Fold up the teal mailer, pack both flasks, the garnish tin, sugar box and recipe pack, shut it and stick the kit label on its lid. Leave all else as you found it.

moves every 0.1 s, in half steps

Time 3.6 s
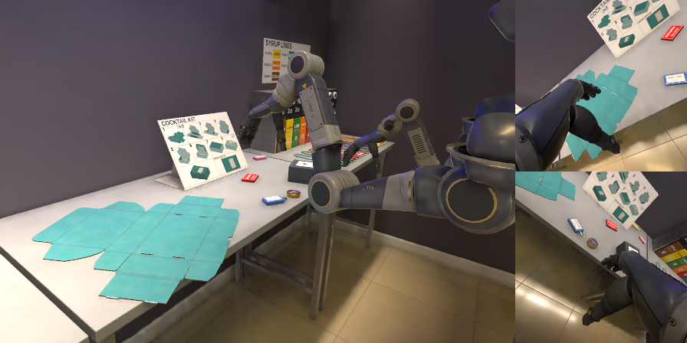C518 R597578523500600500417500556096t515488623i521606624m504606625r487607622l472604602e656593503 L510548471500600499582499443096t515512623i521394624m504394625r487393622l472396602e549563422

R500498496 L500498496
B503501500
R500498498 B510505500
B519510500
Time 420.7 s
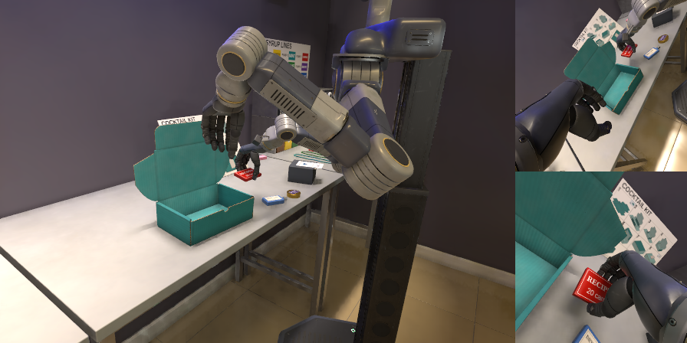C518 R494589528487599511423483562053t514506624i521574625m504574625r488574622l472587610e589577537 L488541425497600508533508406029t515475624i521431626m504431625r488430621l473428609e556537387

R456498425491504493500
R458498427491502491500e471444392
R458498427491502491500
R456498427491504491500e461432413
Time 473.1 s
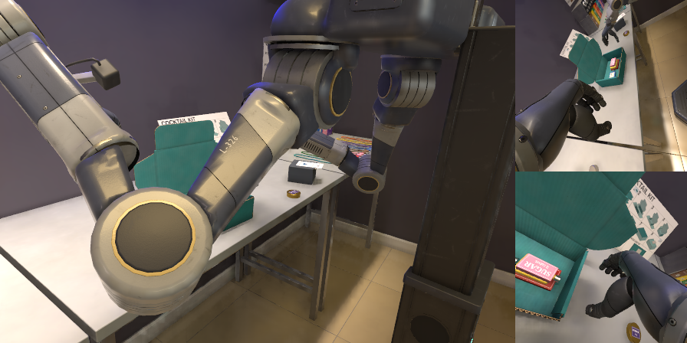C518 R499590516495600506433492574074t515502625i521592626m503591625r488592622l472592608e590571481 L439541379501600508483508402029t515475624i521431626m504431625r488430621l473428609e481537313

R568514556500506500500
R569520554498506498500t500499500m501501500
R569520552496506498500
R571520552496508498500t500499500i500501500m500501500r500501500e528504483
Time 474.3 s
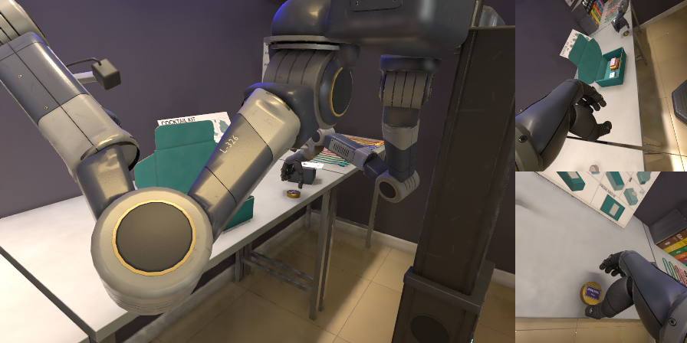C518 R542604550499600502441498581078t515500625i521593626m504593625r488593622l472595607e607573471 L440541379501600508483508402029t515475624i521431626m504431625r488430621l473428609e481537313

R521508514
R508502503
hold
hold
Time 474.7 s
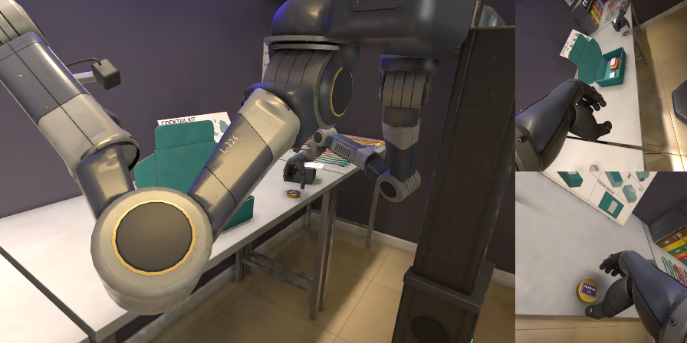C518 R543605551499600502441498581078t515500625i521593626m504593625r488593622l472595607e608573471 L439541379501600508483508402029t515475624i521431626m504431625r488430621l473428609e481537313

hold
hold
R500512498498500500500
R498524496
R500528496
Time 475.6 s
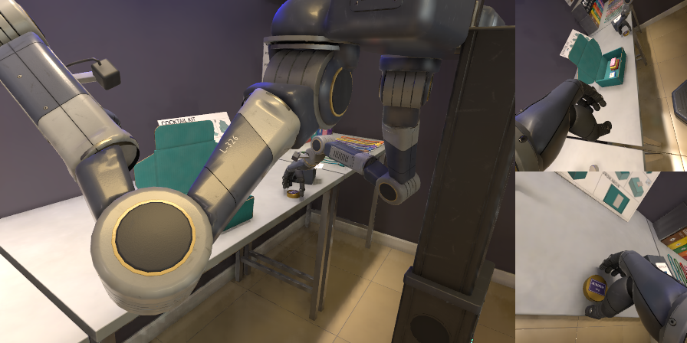C518 R543613550499600501441499581078t515500625i521593626m504593625r488593622l472595607e607574469 L439541379501600508483508402029t515475624i521431626m504431625r488430621l473428609e481537313

R502518500
R502514500
R502508498
R502504498
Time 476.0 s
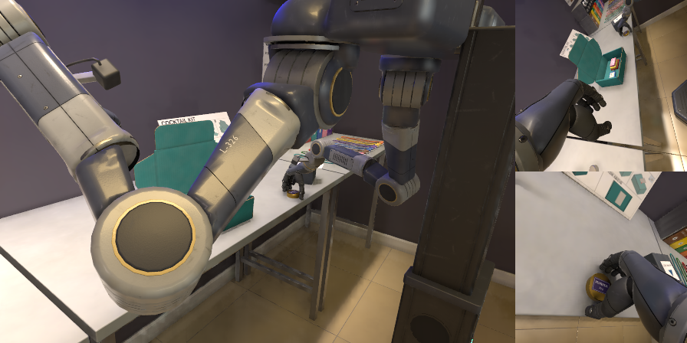C518 R543616550499600501441499581078t515500625i521593626m504593625r488593622l472595607e606575468 L439541379501600508483508402029t515475624i521431626m504431625r488430621l473428609e481537313

hold
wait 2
R504500500t500504500i500497500m500495500r500496500l500498501
R504500500500502500500
Rt500504500i500497500m500495500r500496500l500498501
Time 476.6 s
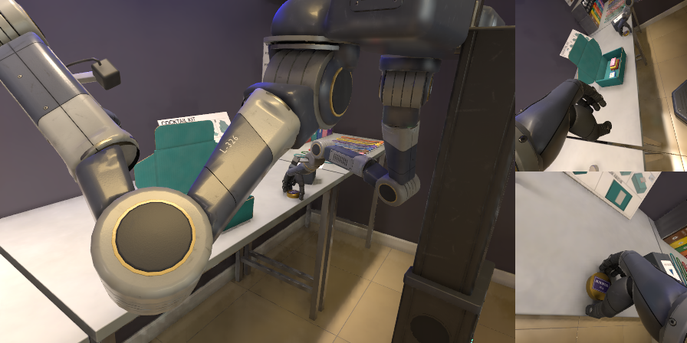C518 R543616551499600501442499581072t515503625i521590626m504589625r488590622l472594608e606575467 L439541379501600508483508402029t515475624i521431626m504431625r488430621l473428609e481537313

R502498498t500504500i500497500m500495500r500496500l501496501
Rt500504500i500497500m500495500r500496500l501496501
Rt500504500i500497500m500495500r500496500l500494501
Rt500504500i500497500m500495500r500496500l500494500
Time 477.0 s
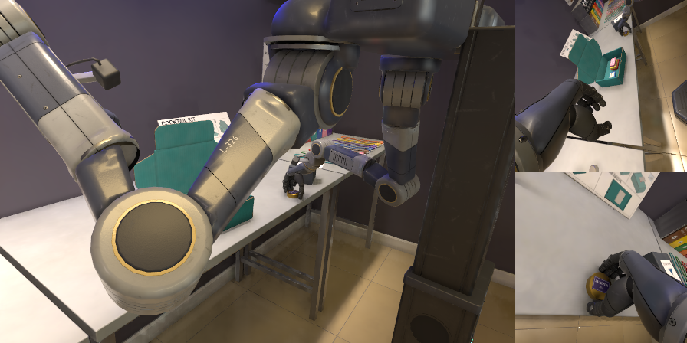C518 R543616550499600501442499582063t515508625i521587626m504583625r488586622l473588609e606575467 L439541379501600508483508402029t515475624i521431626m504431625r488430621l473428609e481537313

Rt500504500i500497500m500495500r500495500l500495500
Rt500504500i500496500m500495500r500495500l500495500
Rt500504500m500495500r500495500l500495500
Rt500504500i500496500m500495500r500495500l500495500
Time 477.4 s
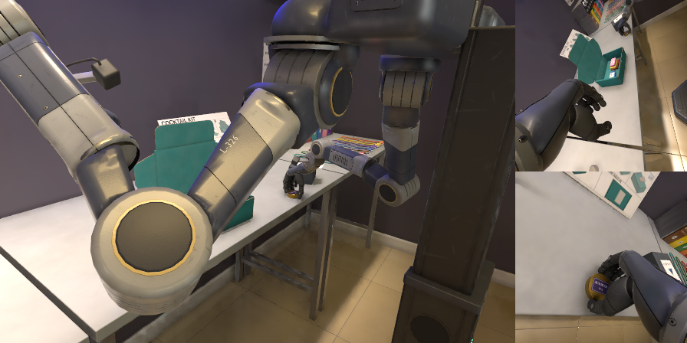C518 R543616550499600501442499582054t515512625i521583626m504578626r488580622l473580609e606575467 L439541379501600508483508402029t515475624i521431626m504431625r488430621l473428609e481537313

Rt500499500i500496500m499500500r500495500l500495500
Ri500495500r500494500l500495500
Ri500495500r500494500l500495500
Ri500494500r500494500l500495500
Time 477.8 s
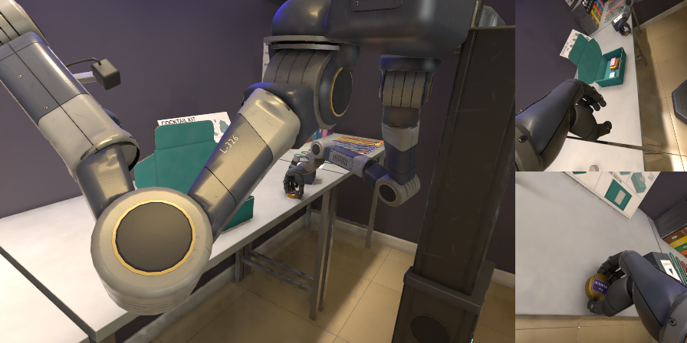C518 R543616550499600501442499582052t515511625i521577626m503578626r488572622l473574609e606575467 L439541379501600508483508402029t515475624i521431626m504431625r488430621l473428609e481537313

Ri500494500m501500500r500494500l500495500
Rt500503500i500499500m501499500r500500499l500501500
R502500500t500510499i500497499m500497499l500502500
R502500500502498500500t501517498i500494498m500496499
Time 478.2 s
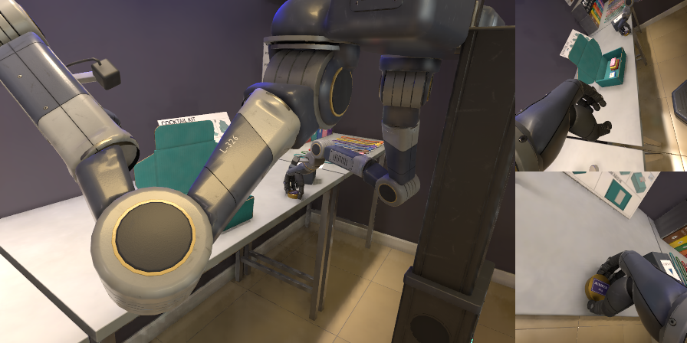C518 R543616550499600501442499582050t515512624i521575626m504577625r488570621l472572609e606575467 L439541379501600508483508402029t515475624i521431626m504431625r488430621l473428609e481537313

Rt501519498i500490498m500495499
Rt501517498
Rt501518498i500488498m500493499r500498501l500498500
hold
Ri499488498
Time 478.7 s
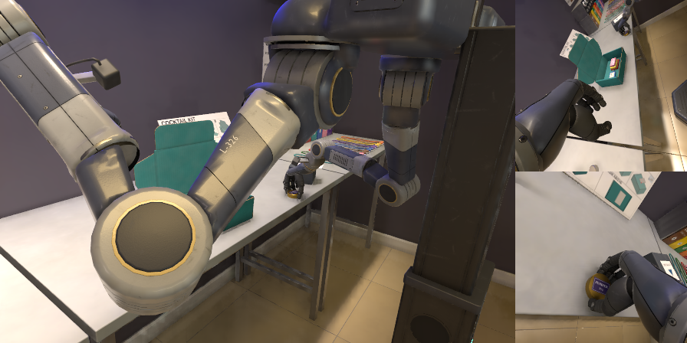C518 R543616551499600502441498581047t515514624i522575625m504576625r488569622l472571609e606575467 L439541379501600508483508402029t515475624i521431626m504431625r488430621l473428609e481537313

hold
R502500500
hold
R502498500
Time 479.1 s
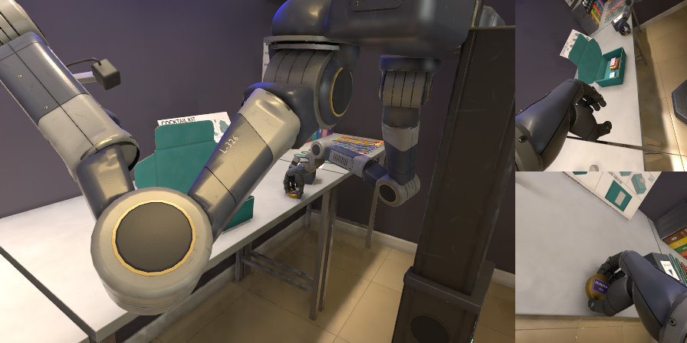C518 R543616551499600502441498581047t515514624i521575625m504576625r488569622l472571609e606575467 L439541379501600508483508402029t515475624i521431626m504431625r488430621l473428609e481537313

R500492498
R500484498498502500500
R498472496
R495458493500500500500
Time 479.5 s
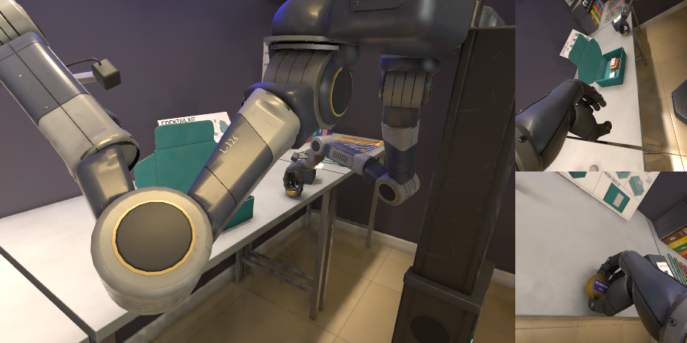C518 R542612550500600501442499582047t515514625i521575625m504576625r488569622l472571609e606575468 L439541379501600508483508402029t515475624i521431626m504431625r488430621l473428609e481537313

R485442486e506492517
R472432477502498500500
R456444461502496502500
R443462452502496502500
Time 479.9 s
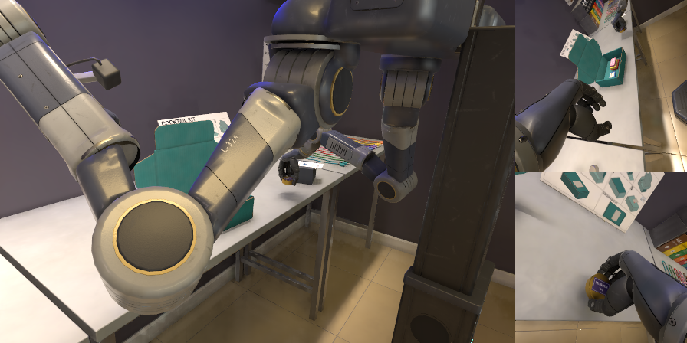C518 R534599544499600502441497580047t515514624i521575625m504576625r488569622l472571609e606574471 L440541379501600508483508402029t515475624i521431626m504431625r488430621l473428609e481537313

R435474447502494502500
R433478447502494502500e484498514
R433480447502494502500
R433478447502494502500
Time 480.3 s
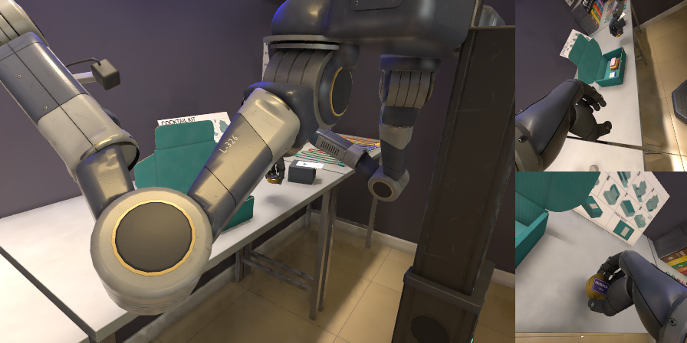C518 R519595532497600504437495578047t515514625i521575625m504576625r488569622l472571609e602574473 L439541379501600508483508402029t515475624i521431626m504431625r488430621l473428609e481537313

R433478447502496502500
R435480447504496502500
R436482445504494504500e473490529
R436482445502494504500
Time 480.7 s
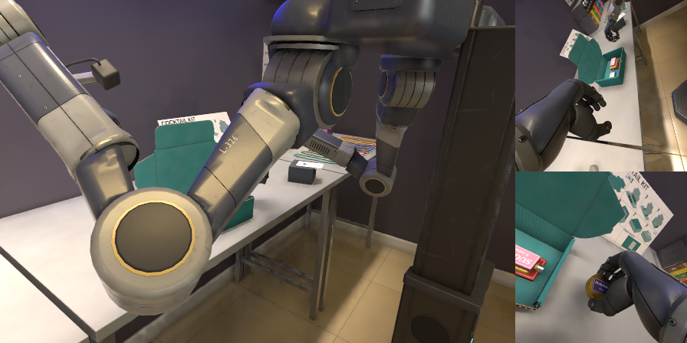C518 R504590520495600506434492575047t515514625i521575625m504576625r488569622l472571609e596572478 L439541379501600508483508402029t515475624i521431626m504431625r488430621l473428609e481537313

R436486445500494500500
R436492443498494500500
R436496441498494500500
R436498441498494498500
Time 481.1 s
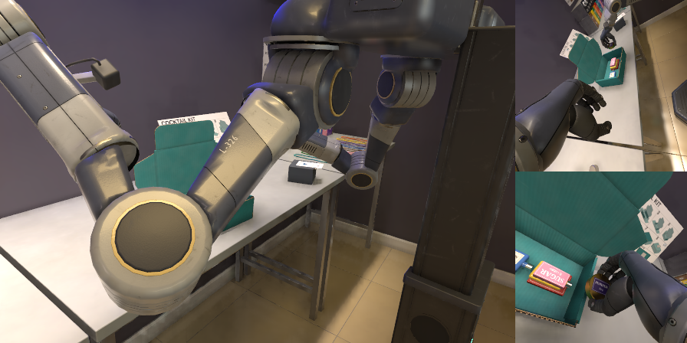C518 R490589508496600505431494572047t515514625i521575625m504576625r488569622l472571609e585569485 L439541379501600508483508402029t515475624i521431626m504431625r488430621l473428609e481537313

R436498443498494498500e439476528
R436498443496494498500
R438496441496494498500
R438496441498494500500
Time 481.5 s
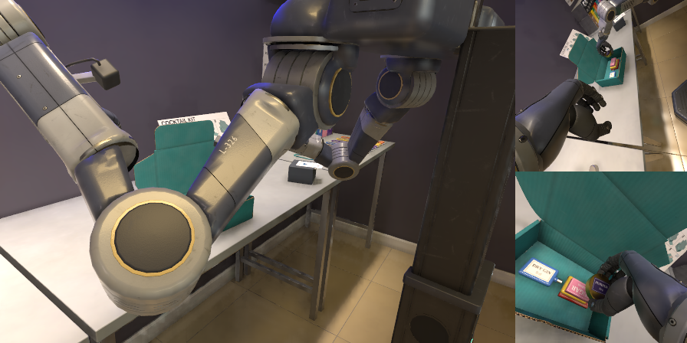C518 R475589495498600503428497569047t515514625i521575625m504576625r488569622l472571609e571564489 L439541379501600508483508402029t515475624i521431626m504431625r488430621l473428609e481537313

R438498441498494500500
R438502441498494500500e434472495
R442510443498496500500
R447520448498496500500
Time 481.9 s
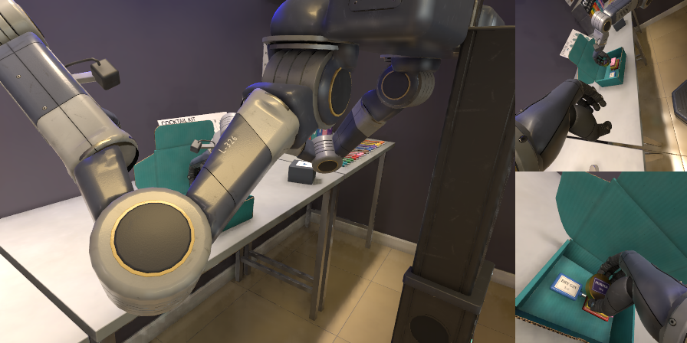C518 R461591482499600501425499567047t515514625i521575625m504576625r488569622l472571609e557559487 L439541379501600508483508402029t515475624i521431626m504431625r488430621l473428609e481537313

R458524457
R471520471
R488510485
hold
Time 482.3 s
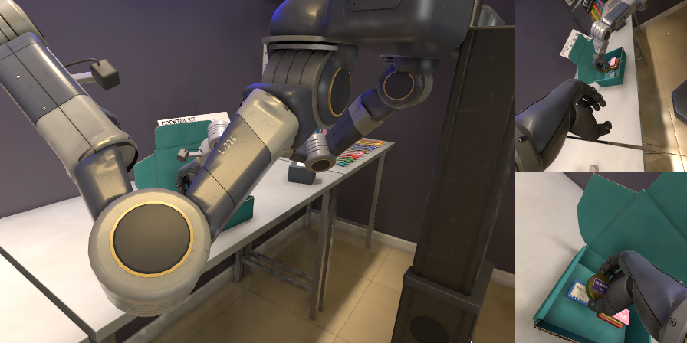C518 R455594476499600501425499566047t515514625i521575625m504576625r488569622l472571609e550557483 L439541379501600508483508402029t515475624i521431626m504431625r488430621l473428609e481537313

hold
hold
hold
R502522500
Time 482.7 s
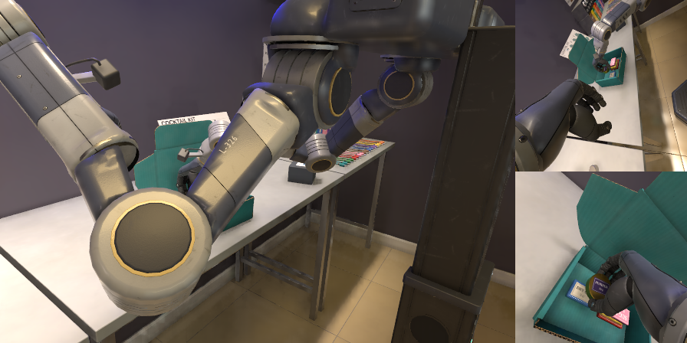C518 R455595476499600501425499566047t515514625i521575625m504576625r488569622l472571609e551557483 L439541379501600508483508402029t515475624i521431626m504431625r488430621l473428609e481537313

R502544498
R504548498
R504542500e502504496
R502538500
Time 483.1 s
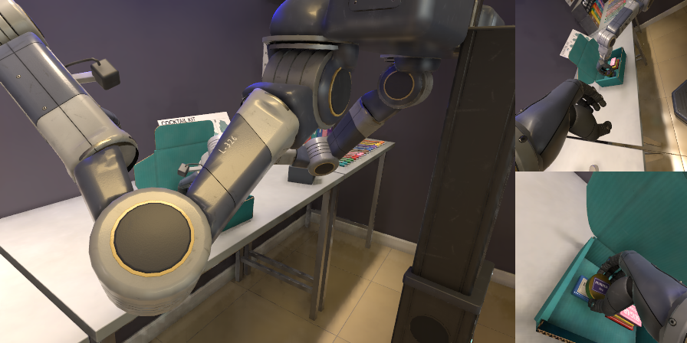C518 R455605476499600501425499566047t515514625i521575625m504576625r488569622l472571609e552559482 L439541379501600508483508402029t515475624i521431626m504431625r488430621l473428609e481537313

R502534500
R504526498
R504518500
Rt500518497m501493498
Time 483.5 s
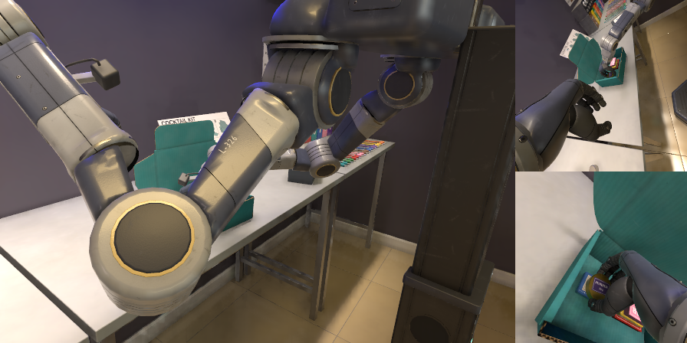C518 R455611476499600501425499566047t515514624i521575625m504576625r488569622l472571609e553560481 L439541379501600508483508402029t515475624i521431626m504431625r488430621l473428609e481537313

hold
hold
hold
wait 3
R504500502502502500500t500509499i500494499m500497499 L499500510504500500500t500501500m500499500r500499500
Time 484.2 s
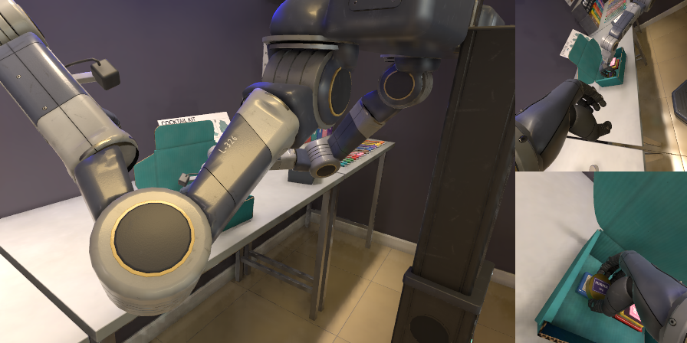C518 R455610476499600501425499566047t515514624i521574625m504576625r488569622l472571609e553560481 L439541379501600509483509402029t515475624i521431626m504431625r488430621l473428609e481537313

Rt501500500i500499500m500499500 L496502520506500499500t500502500i500498500m500498500r500498500l500498500
Rt500499500i500502500m500501500r500502500l500502500 L491504531510498499500
R502498500t500498500i500503500m500503500r500503500l500503500 L486506541512498499500t500503500i500497500m500497500r500498500l500498500
R502492500t500497500i500504500m500504500r500505500l500505500 L485508545514498500500
